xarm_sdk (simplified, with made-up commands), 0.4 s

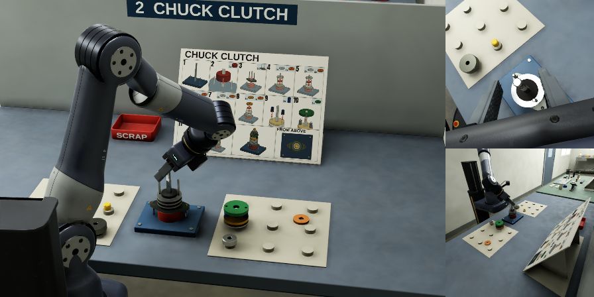R 418 -164 142, 34 55 -76, 85 -52 0, 52. Base. Camera -1091 -385 1012, 88 5 -47, 6 -100 0
arm.set_servo_cartesian([417.6, -163.8, 142.1, -179.9, -40.1, 58.5])
arm.set_gripper_position(404)
base.move(0.0, 0.0, 0.0)

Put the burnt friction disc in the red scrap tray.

arm.set_servo_cartesian([416.8, -163.8, 97.0, -180.0, -40.0, 58.4])
base.move(0.0, -0.1, 0.0)
